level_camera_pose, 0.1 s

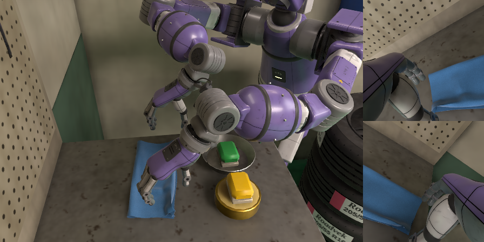R -39 537 668, 3 100 -1, -100 3 6, 71, tips 15 4 125, 21 90 126, 4 89 125, -12 90 121. L -34 538 448, 2 100 1, 95 -2 31, 70, tips 15 -4 125, 21 -89 126, 4 -89 125, -12 -89 121. Camera 1484, 0 62 79, 100 0 0
R490634417503600499400503506071t500500500i500500500m500500500r500500500 L491635362502600501595498531070t500500500i500500500m500500500r500500500

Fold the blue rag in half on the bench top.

R493624424502600500400502503070 L497625367502600501594497534070
